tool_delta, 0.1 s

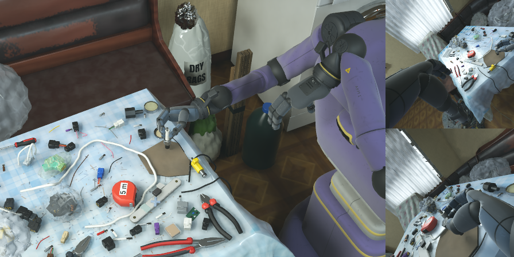R -18 1244 1113, -32 16 -93, -95 0 33, 6, tips 17 29 105, 26 51 106, 7 51 106. L 273 987 949, 0 100 0, 90 0 44, 83, tips 17 11 104, 26 -92 107, 7 -92 107. Camera 1315, 3 74 67, 100 -4 0

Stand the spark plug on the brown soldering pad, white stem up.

R497500501500500500494t503521492i500487493m500493497 L500500500
